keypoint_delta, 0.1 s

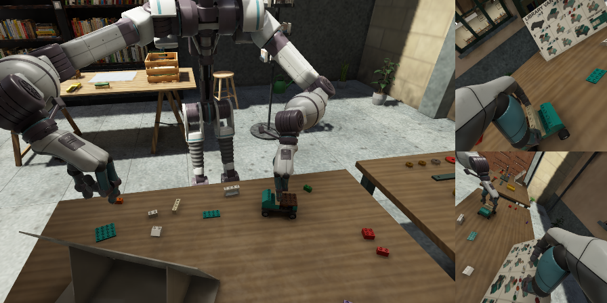R -302 405 483, 0 100 0, 96 0 -26, 26, tips 22 26 153, 22 90 155, 9 54 92. L 182 625 765, 0 100 0, 13 0 99, 37, tips 21 -19 153, 21 -97 154, 9 -56 79. Base. Camera 723, 0 52 86, 100 1 0

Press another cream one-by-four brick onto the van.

R500500500504501499495501501t500500500i500500500m500500499 L498501500499500485502500515t502474495i503525495m500501500 B500500500
